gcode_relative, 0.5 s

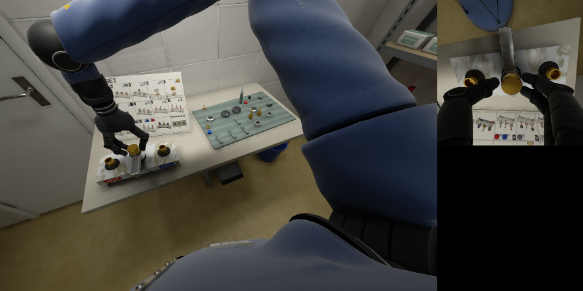R 584 197 132, -1 1 -100, 13 99 0, 42, tips 0 -33 177, 15 32 179, -15 31 178. Base. Camera 130 -23 591, 62 -18 -77, -28 -96 0

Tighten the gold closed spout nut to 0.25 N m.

G91 G1 X1.6 Y0.2 Z0.0 A0.2 B-0.6 C51.8 S44.3
M100 (index) 0.0 -1.1 -1.0
